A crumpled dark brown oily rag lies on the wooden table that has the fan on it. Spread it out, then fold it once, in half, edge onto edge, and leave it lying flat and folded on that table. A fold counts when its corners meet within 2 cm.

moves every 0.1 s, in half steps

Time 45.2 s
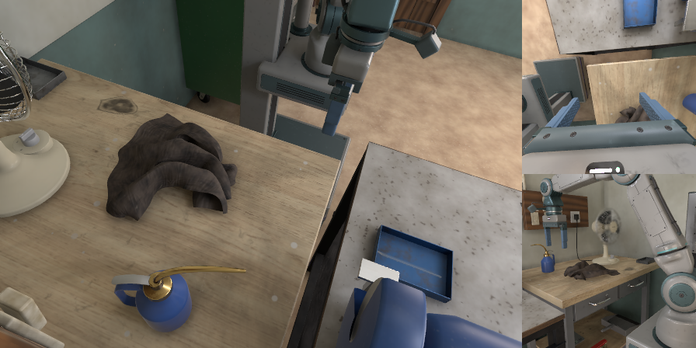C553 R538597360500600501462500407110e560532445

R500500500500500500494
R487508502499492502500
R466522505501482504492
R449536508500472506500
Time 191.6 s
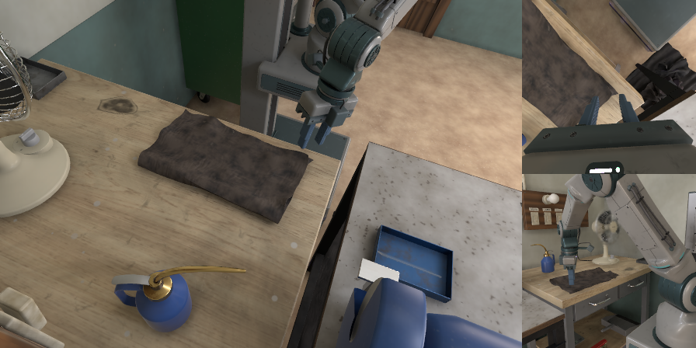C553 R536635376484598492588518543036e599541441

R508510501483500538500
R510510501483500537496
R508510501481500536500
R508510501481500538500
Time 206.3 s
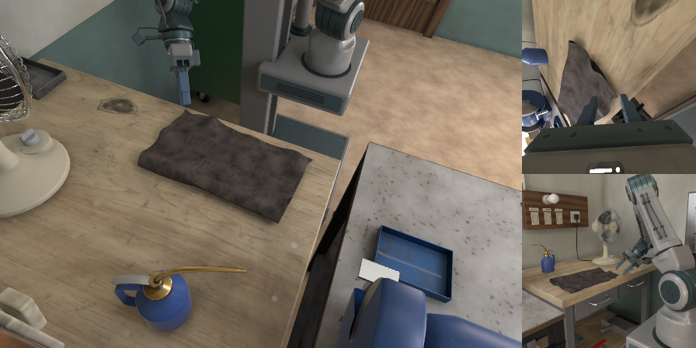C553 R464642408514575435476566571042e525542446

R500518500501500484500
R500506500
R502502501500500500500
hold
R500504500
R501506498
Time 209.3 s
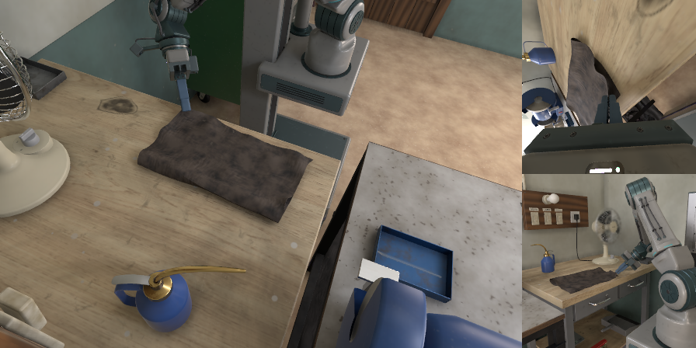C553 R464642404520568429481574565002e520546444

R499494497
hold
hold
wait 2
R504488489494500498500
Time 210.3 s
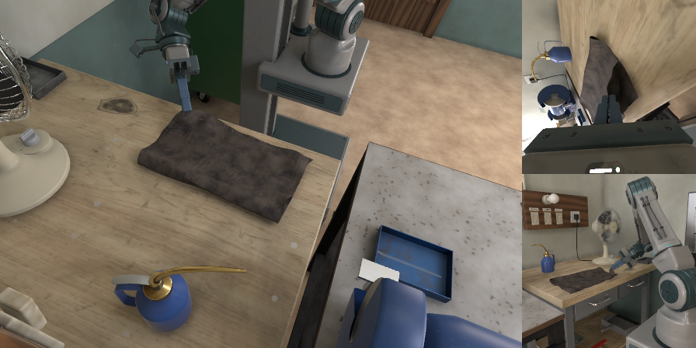C553 R466636396522558422484581556002e520545445

R514486454489500496500
R514492454492500499500
R511498455494500498500
R512504458496500499500
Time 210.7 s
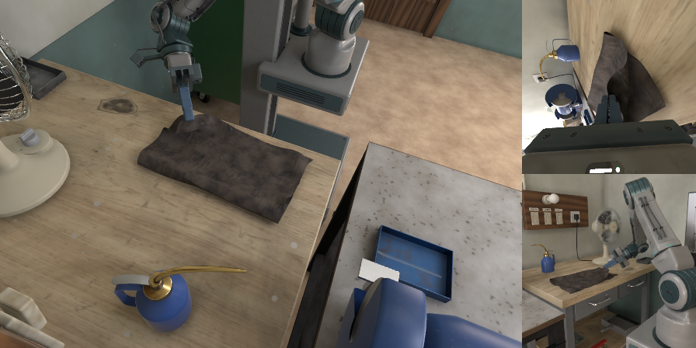C553 R469635387523554419485584552002e521545443

R510506465
R507504479
hold
hold
hold
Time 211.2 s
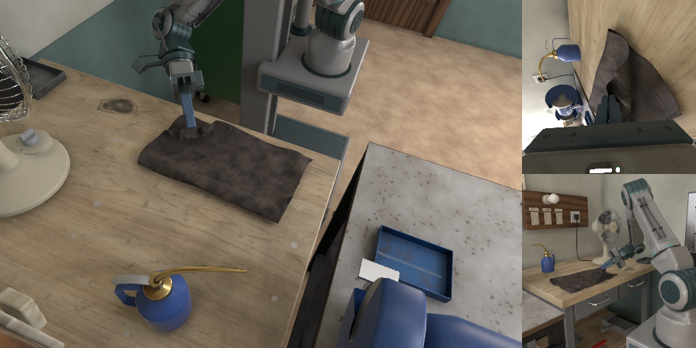C553 R470636383523553419485585551002e522546441

hold
R493496519e495494515
R489496538502500501500
R486498548504500501500
R487506544506500502500
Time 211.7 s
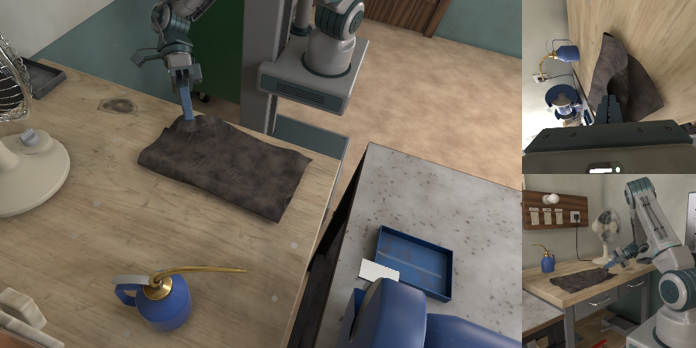C553 R468635389523554419485584552002e521545444

R488514542506500502500
R488518540506500502500
R489518532508500501500
R491518526508500501500
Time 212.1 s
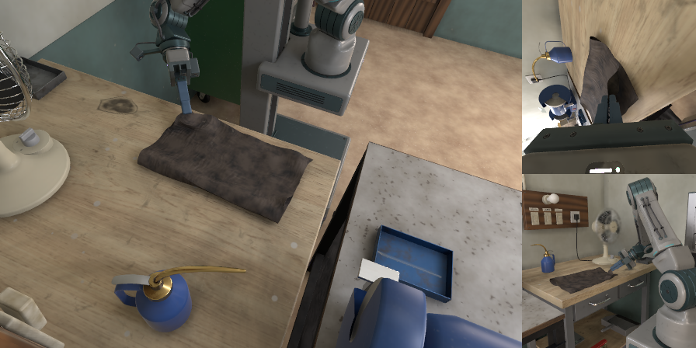C553 R466638397522558422484581556002e519546445

R493518521508500503500
R495520520508500503500
R494520517508500503500
R495520515506500502500
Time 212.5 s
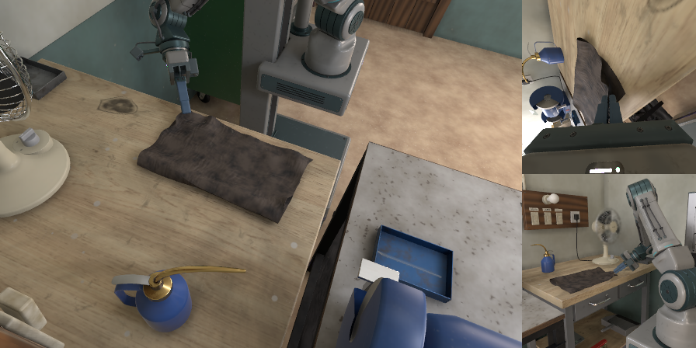C553 R465642401521563425483578560002e518547445

R497512509504500501500
hold
hold
hold
hold
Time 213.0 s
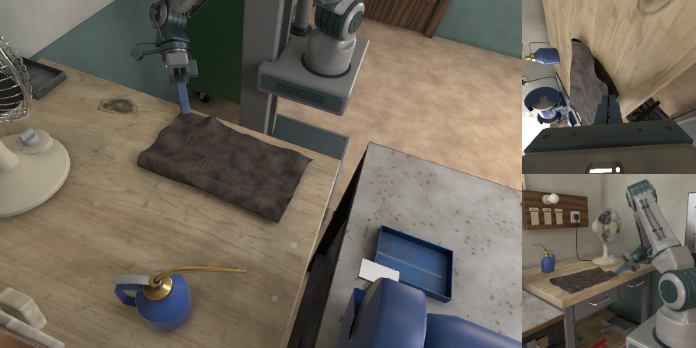C553 R464644403521564426482577562002e517547444

R500500500500500500514
hold
hold
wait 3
R499496504
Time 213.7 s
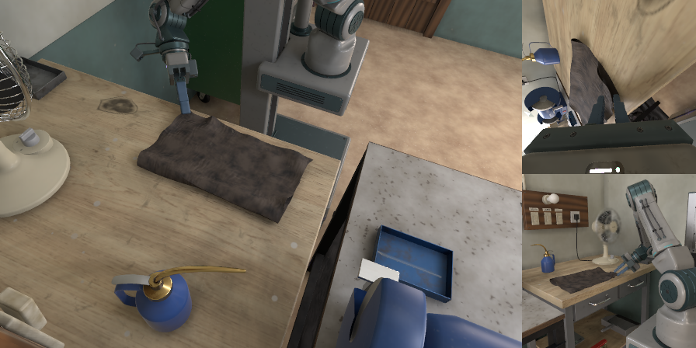C553 R464644403521564426482577562016e517547444

R495490513500500500503
R494484523500500500504
R493482525
R494480523508500503516
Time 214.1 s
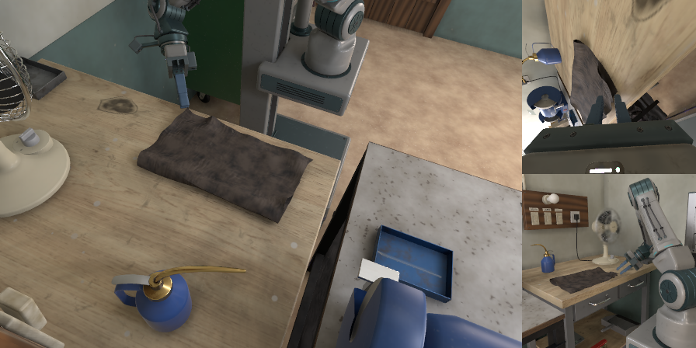C553 R463641407521565426482576562033e518546446

R495474520517500506500
R499468516525500507514
R497468514527500507500
R498476512521500505500
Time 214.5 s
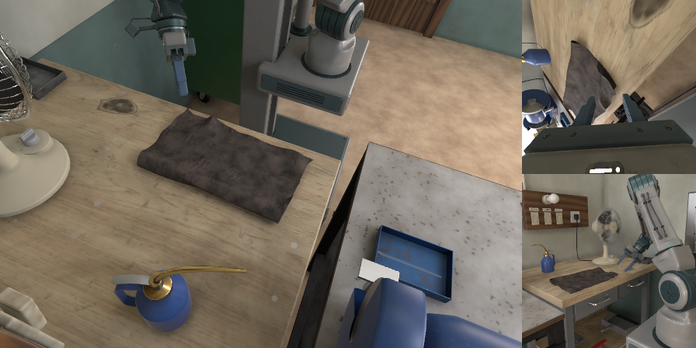C553 R462635410517577438479564574050e525541447

R500486506511500504500
hold
hold
hold
R503510497502512501460
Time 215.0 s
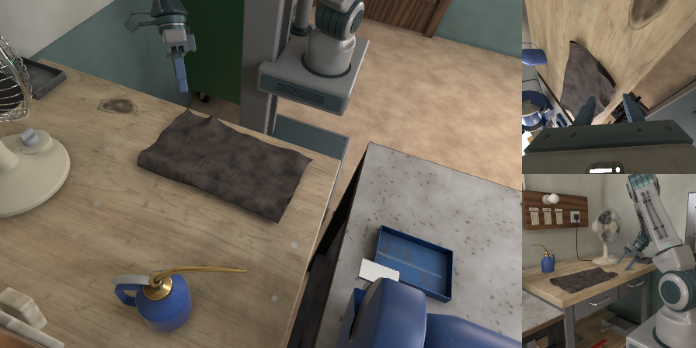C553 R462634411516579441478561576050e527540447

R504520495504526499460
R506524494504534499462
R506526494504534499500
R506526494504534501500
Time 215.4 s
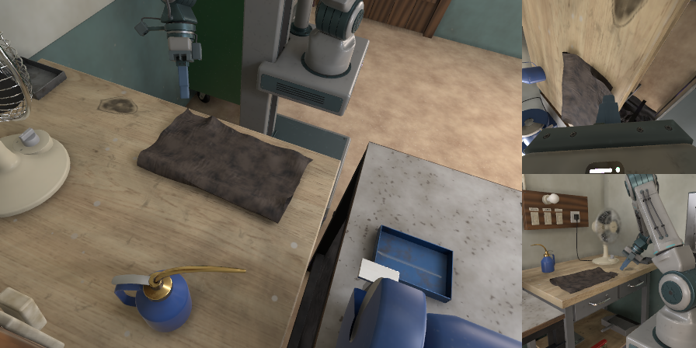C553 R463638410504580441495559580000e531538447

R506524494504532501500
R503522497504522501500
R501522496502512501500
R499522497
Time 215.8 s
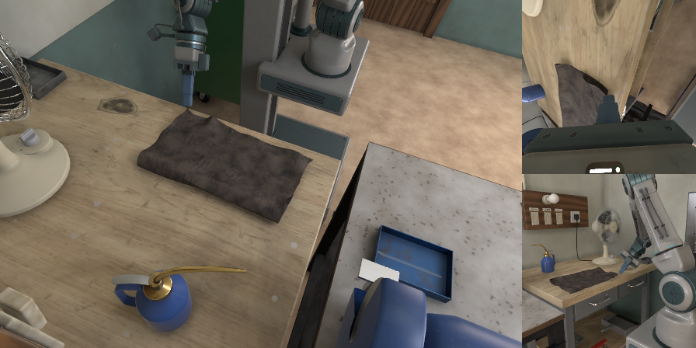C553 R464643409494582443508558581000e534538446

R501520498
R501518498
R501518498e489506496
R499512496e492504499
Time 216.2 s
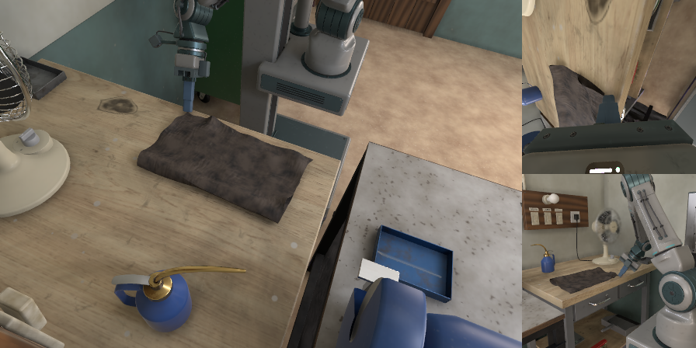C553 R464647408493582443508558581000e533539444

R498508493
R497508490
R496508488
hold
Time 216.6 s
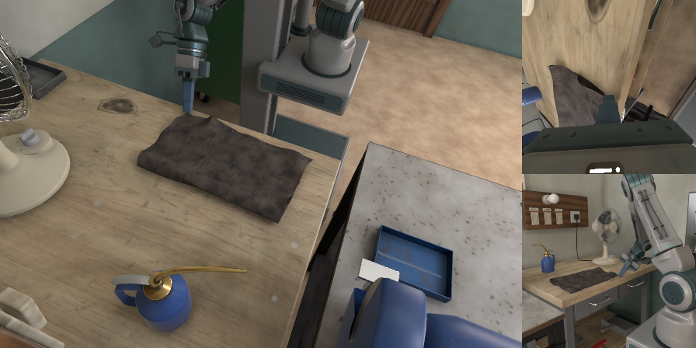C553 R464647408494582443509558581000e532539444

R498508489500500500500
hold
hold
R498492493
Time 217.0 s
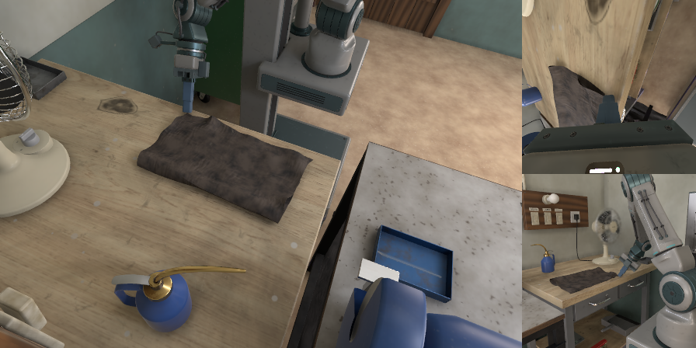C553 R464647408494582443509557582000e532539444

R499478496500498500524
R500460506496492499500
R502450518494484500540
R502448520492478499526
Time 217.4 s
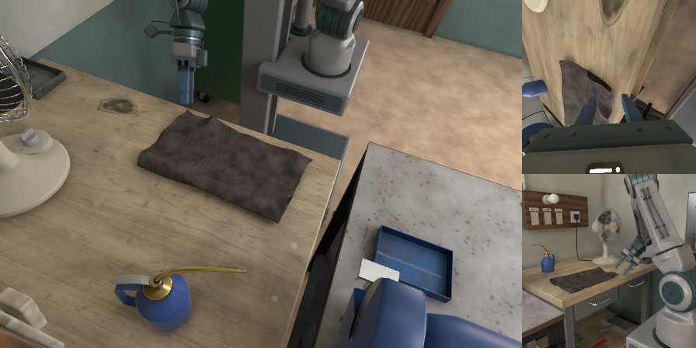C553 R464639409498580441503559580050e534537447

R505454516494478500500
R502472511496486499500
R501490504
R500500500
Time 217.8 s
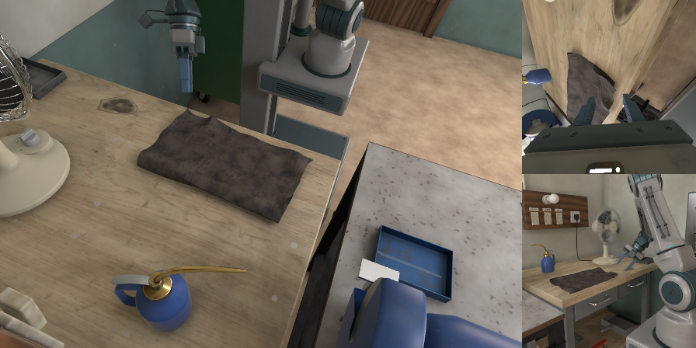C553 R464634411504579439497561579050e534536450

hold
hold
R500514494491512501460
R499530489484526503460
R499538489482532502464
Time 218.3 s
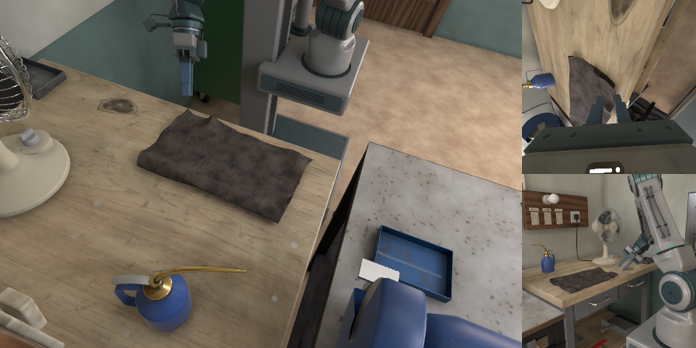C553 R464637410498575434502566575010e533536450

R499536491485530501500
R498532495491520501500
R499526496
R499522496
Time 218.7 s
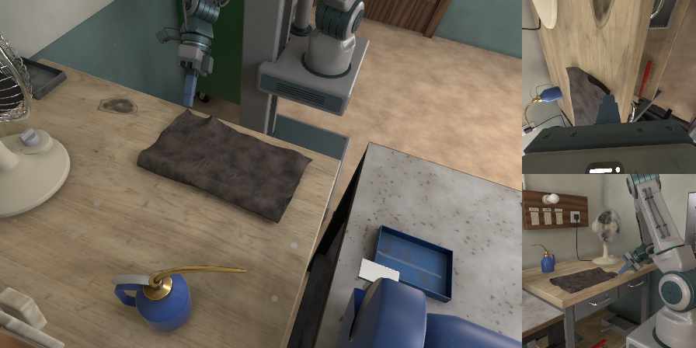C553 R464643409487571430513571569000e532537448

R499520496
R498512493
R497502490
R497498490
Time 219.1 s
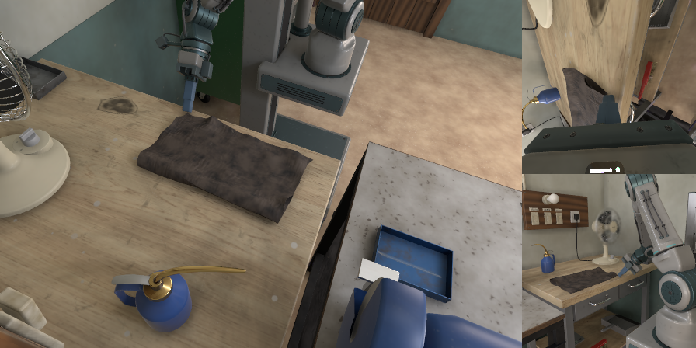C553 R464646407487571430512571570000e530539446

R495496490
R495496490
R497496490
R498498493
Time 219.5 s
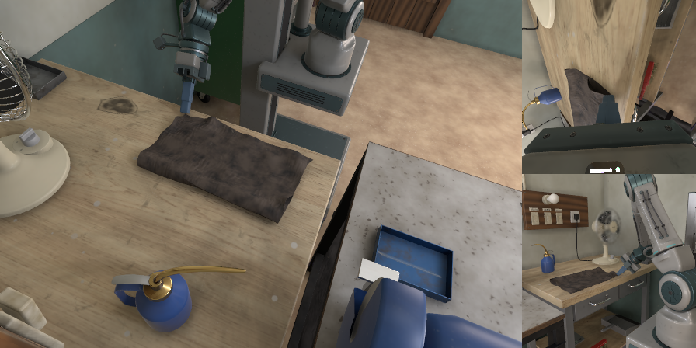C553 R463645405488571430512571570000e530539446

R498500493
hold
hold
hold
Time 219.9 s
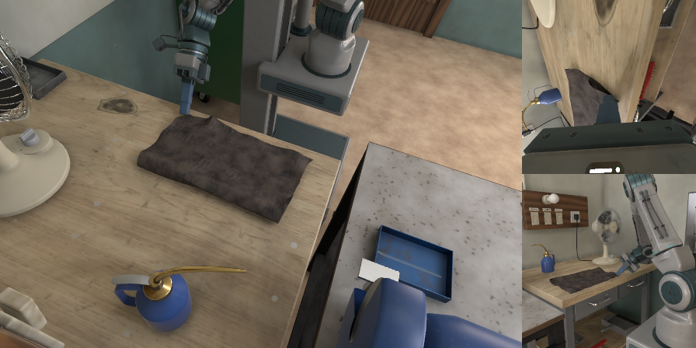C553 R463645404488571430512571570000e530540445

R499486502
R501476504500500500510
R502474507500494500500
R503482510502484501520
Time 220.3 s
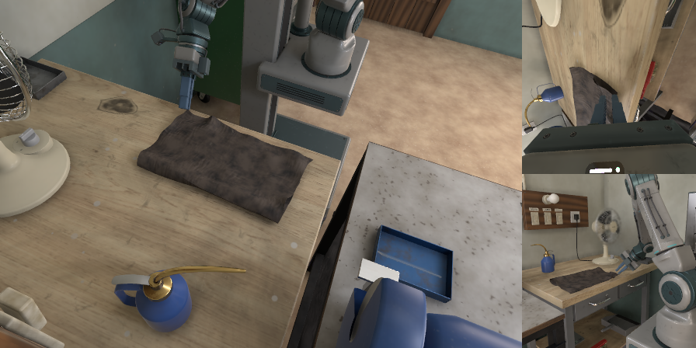C553 R463641405490571430510571570023e532538447

R505490510504476501500
R506496513504472499511
R506502508504472499500
R504508506504474499503
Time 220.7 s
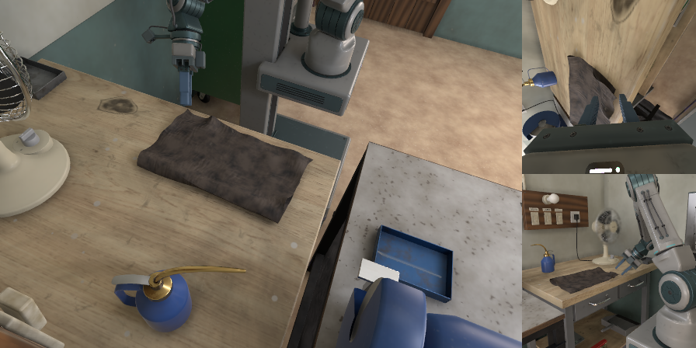C553 R464641407503573432496568573040e529539447

R504512501504480499500
R503514497503486499500
R501512496502492501500
hold
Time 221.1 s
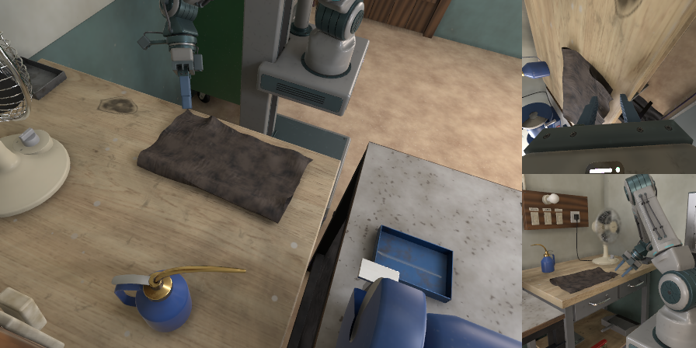C553 R464643407509574434490567574040e526542445

R500500500
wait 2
R501502496
R501504492
R501506485
R503506480500500500496
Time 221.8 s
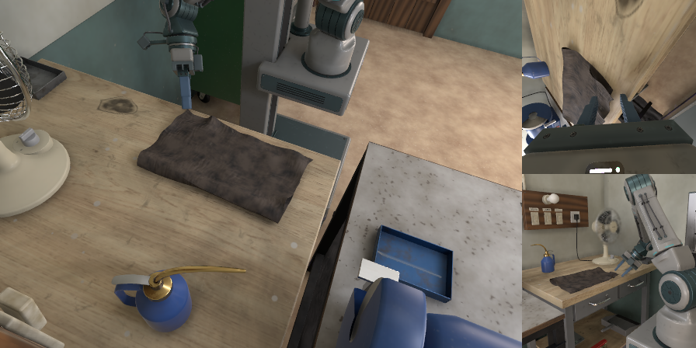C553 R464643407509575434490567574040e526542445

R503502478
R504500476498500499489
R503496484
R501494492498500499491
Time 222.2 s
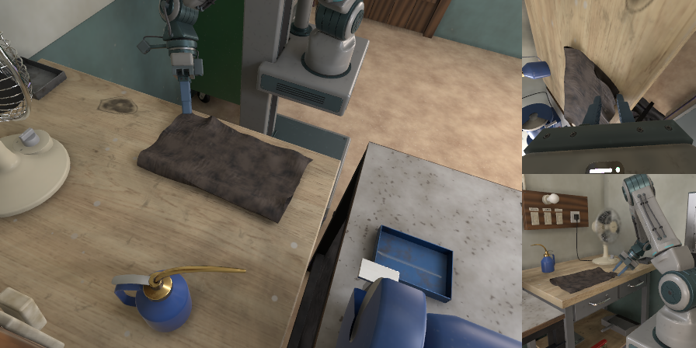C553 R465643403509574434490567574028e527542443

R500496500
R499502504500500500490
R499506508
R499508508500500500492
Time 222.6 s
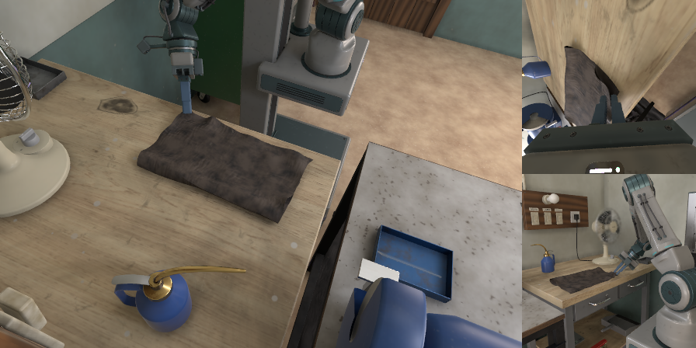C553 R465643403509574434490567574008e527542443

R499508508e492500506
R499508508
R497506508
R499506504
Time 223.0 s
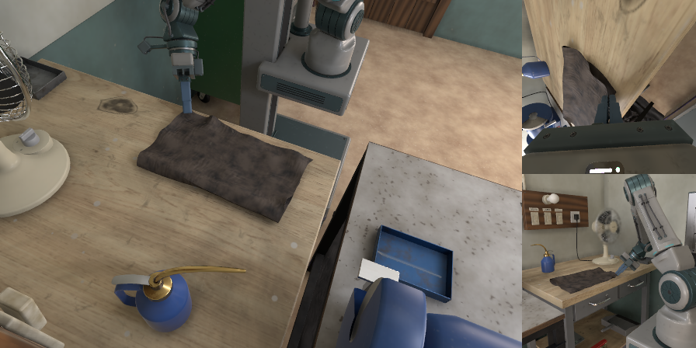C553 R465644405509574433490567573002e525543444

hold
R501502498500500500500
R501494492492500499500
R501486485484500499500
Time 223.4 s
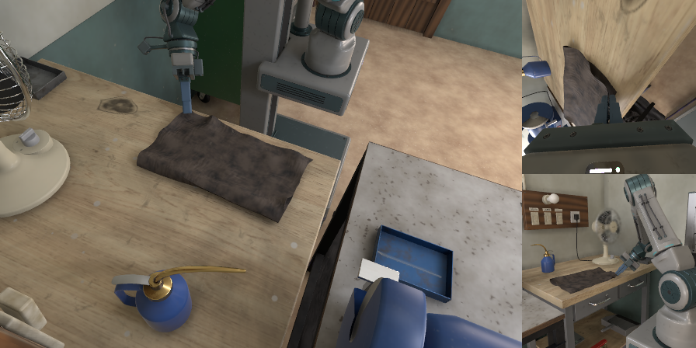C553 R465644404509572431490569572002e525543445

R503478478478500497500
R504476476478500497500
R506474470480500497500
R505476466482500498500
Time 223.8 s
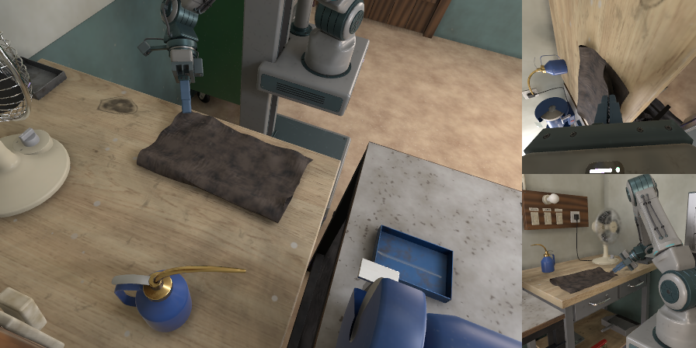C553 R466640399511561422492579561002e523543446

R505478460485500499500
R505482455488500498500
R507486454490500499500
R507494454492500499500
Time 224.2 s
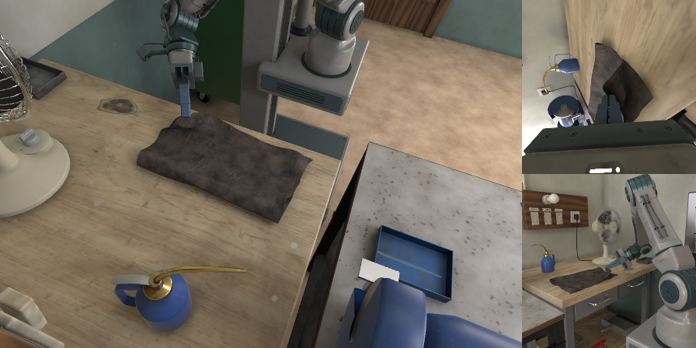C553 R467636390511554417492584553002e523543445

R507500456
R505504461496500499500
R503504478
R501502492
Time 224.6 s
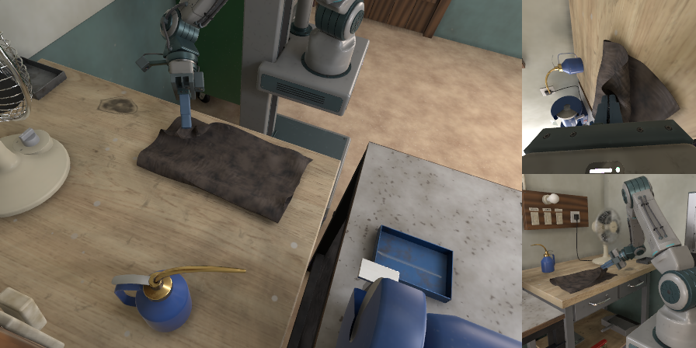C553 R468636383512551415493586551002e523545442

hold
hold
R497498522
R496496543
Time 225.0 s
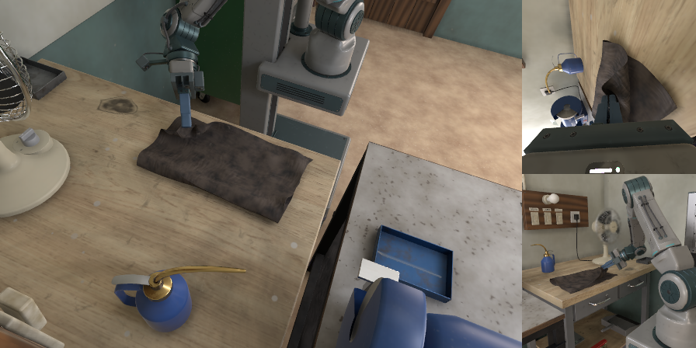C553 R467636385511552415493586551002e523545443

R492498554
R494504549502500501500
R493512546
R493516544502500501500
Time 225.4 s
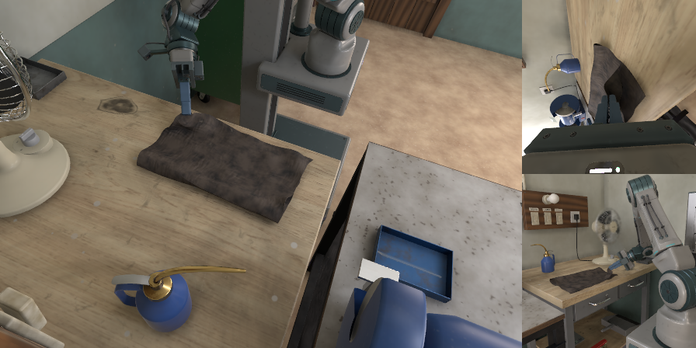C553 R466637395511552415493585552002e521544446

R492516535
R495516528
R496516524
R497516522
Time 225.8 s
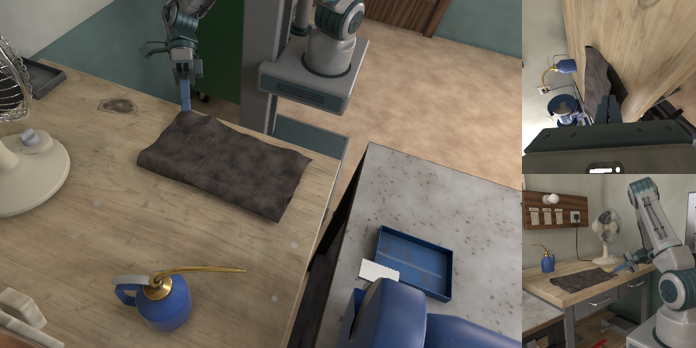C553 R465641401511553416493585552002e518545447

R497510514
hold
hold
hold
R500498500500500500516
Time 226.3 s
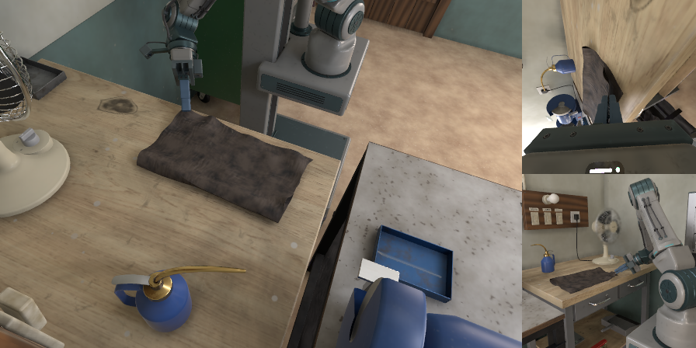C553 R465642402511553416493585552002e517546447

hold
R500500500
hold
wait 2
R499498508
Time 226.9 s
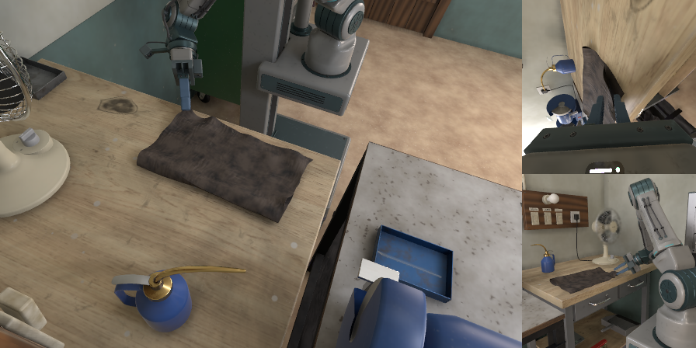C553 R465641402511553416493585552018e517546447

R497496522500500500503
R495492532502500501508
R495490532506500500500
R497484527516500501512
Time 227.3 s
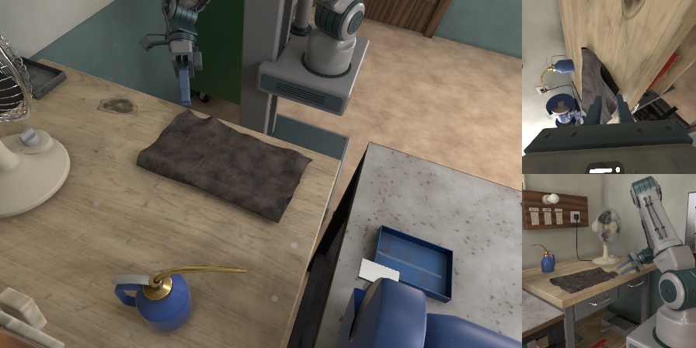C553 R464640409511555417493583555037e518545449

R499478521528500503500
R502472513536498506512
R502474511539498505500
R499480508530500504500
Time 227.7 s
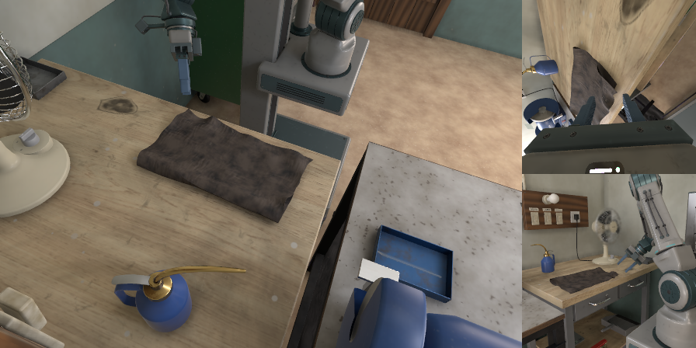C553 R464634412509574433490567573050e527539450

R499488504
hold
hold
hold
R501500496506486508503
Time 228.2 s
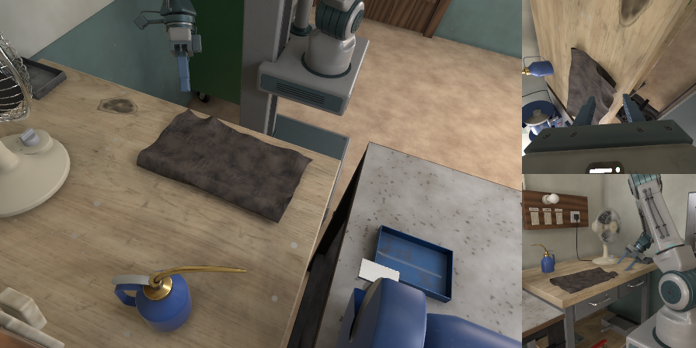C553 R464634412509576436489565576050e530537450

R500500494511474517505
R499500491512468521500
R496500492512466521500
R499498491512466521500e503500497
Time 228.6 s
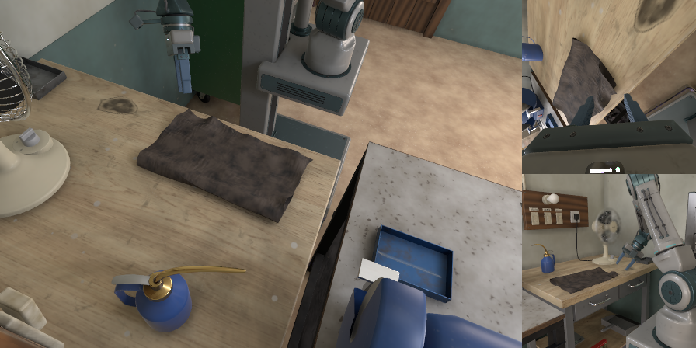C553 R463634411511582444465556576055e531538448

R499498491512466519505
R498498493511468518500
R496500492510468520500
R499498491512468521500
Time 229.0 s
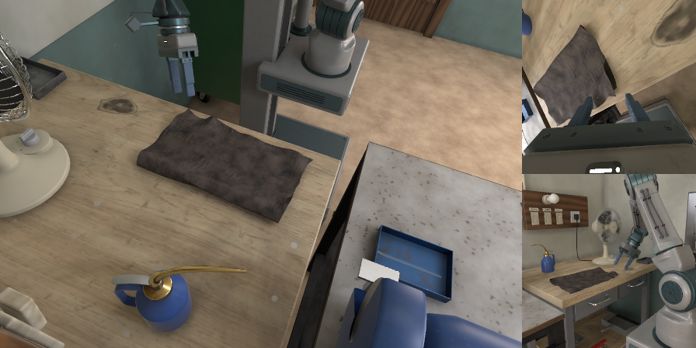C553 R463633409511588454441543568060e532538447

R499496491512466521505
R499498491512466519500
R498500493512468519500
R498500493512468521500
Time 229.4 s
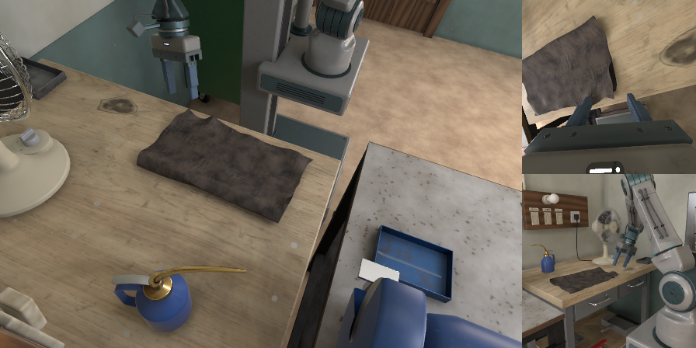C553 R462633407508593464421528555065e535538444

R498500493512466521504
R498500493512466521500
R498502493511466518503
R498502493509466516500e506498502
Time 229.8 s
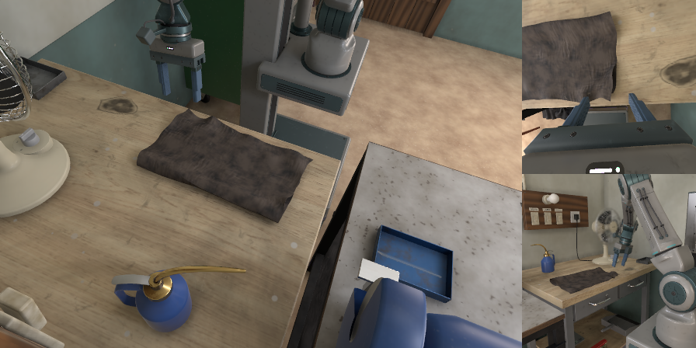C553 R462633406502596473407511535072e537538443

R498502493508464513503
R498502495505462510500
R499504496506462508503
R499504496506462508500
